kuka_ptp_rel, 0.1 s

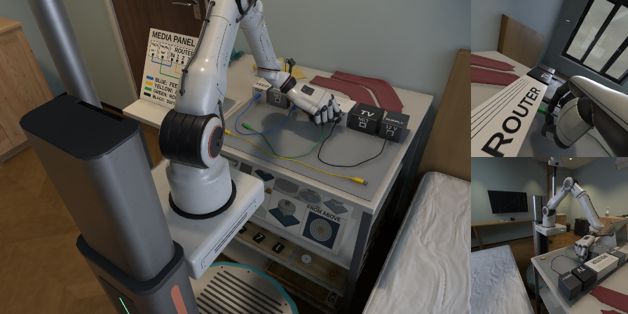R joints -13 44 102 -86 70 136, 655 -70 27, 21 -24 -95, 0 -97 24, 0, tips 25 56 153, 28 77 157, 9 64 89, -14 61 80, -31 59 72. Torso joints 545. Base. Camera -374 -469 797, 59 48 -65, 58 -81 -8

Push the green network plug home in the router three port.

PTP_REL {A1 0.03, A2 -0.02, A3 -0.10, A4 0.03, A5 0.04, A6 -0.14}
SET_thumb({thumb_x -1.0, thumb_y -11.5, thumb_z 4.5})
SET_index({index_x -1.8, index_y 12.0, index_z 5.0})
SET_middle({middle_x 0.0, middle_y 0.9, middle_z 4.6})
SET_ring({ring_x 0.1, ring_y -1.7, ring_z 6.1})
SET_little({little_x 0.4, little_y -1.5, little_z 4.1})
SET_base({forward -0.3, left 0.0, turn_left -0.01})
